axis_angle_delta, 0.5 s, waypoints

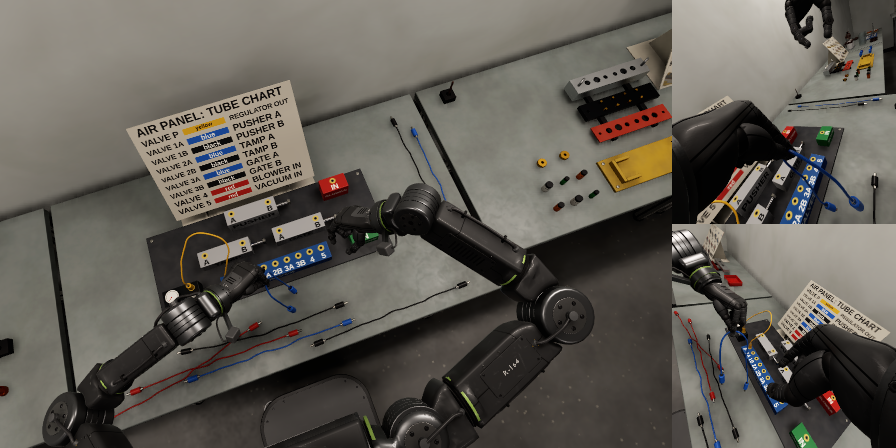R 433 -218 379, -25 35 -90, 81 58 0, 14, tips 13 21 104, 13 58 105, 5 37 62, -8 34 55, -18 33 50. L 437 -45 284, -2 -46 -89, -69 65 -32, 0, tips 7 -39 104, 16 -34 102, 5 -39 52, -9 -36 47, -18 -35 43. Base. Camera 186 -123 1220, 33 -11 -94, -34 -94 -1

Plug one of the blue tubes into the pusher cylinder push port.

right position: 0.0 0.0 0.0; rotation: -0.69 0.73 0.01 0.1; gripper: 1.4; thumb: 0.0 0.0 0.0; index: 0.0 0.0 -0.1; middle: 0.0 0.0 0.0; ring: 0.0 0.0 -0.1; little: 0.0 0.0 0.0
left position: 0.4 -1.5 -6.1; rotation: 0.37 0.62 0.69 6.6; thumb: 0.8 -2.2 -0.9; index: 0.3 1.2 -0.7; middle: 0.0 0.1 0.0; ring: 0.0 0.1 -0.1; little: 0.0 0.0 0.0
